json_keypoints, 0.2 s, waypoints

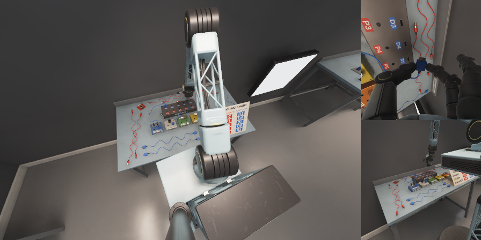R 746 -217 1032, 48 -20 -85, 83 -19 52, 22, tips 0 -23 176, 30 95 176, 0 22 178, -30 95 177. Camera 4 176 1894, 49 -21 -85, -39 -92 0
{"arm": {"points": [688.3, -193.3, 1134.1, 728.9, -213.1, 1021.0, 763.7, -221.0, 1042.7], "thumb": [0.0, -23.1, 175.7], "index": [30.3, 94.6, 175.6], "middle": [0.0, 21.9, 177.6], "ring": [-30.3, 94.6, 176.6]}}

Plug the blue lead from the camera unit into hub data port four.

{"arm": {"points": [690.7, -196.6, 1139.5, 734.5, -216.9, 1028.7, 756.4, -225.6, 1042.4], "thumb": [0.0, -14.3, 172.8], "index": [30.3, 94.2, 175.8], "middle": [0.0, 9.6, 173.3], "ring": [-30.3, 94.5, 176.7]}}
